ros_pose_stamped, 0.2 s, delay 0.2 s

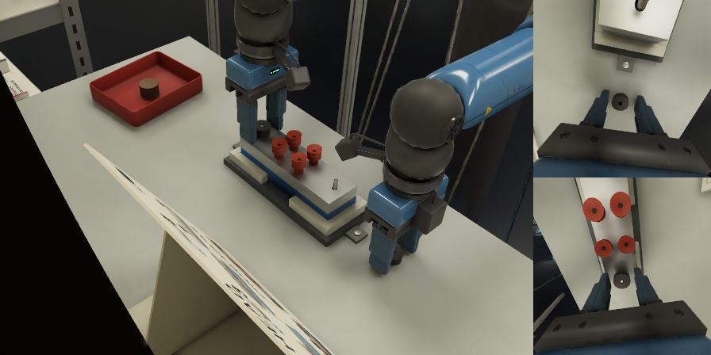R 442 -66 73, 1 0 -100, 100 -2 1, 42. L 445 197 16, 0 0 -100, -100 4 0, 46. Base. Camera 920 455 608, -51 -54 -67, -73 68 1
right_pose: {position: {x: 0.4418, y: -0.0664, z: 0.0735}, orientation: {x: 0.715, y: 0.699, z: 0.003, w: 0.004}}
right_gripper: {position: 0.0420}
left_pose: {position: {x: 0.4450, y: 0.1966, z: 0.0164}, orientation: {x: -0.694, y: 0.720, z: -0.001, w: 0.002}}
left_gripper: {position: 0.0458}
base: {forward: 0.0000, left: 0.0000, turn_left: 0.000}

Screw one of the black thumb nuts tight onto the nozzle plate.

right_pose: {position: {x: 0.4413, y: -0.0671, z: 0.0739}, orientation: {x: 0.522, y: 0.853, z: 0.005, w: 0.005}}
base: {forward: 0.0002, left: 0.0000, turn_left: 0.000}
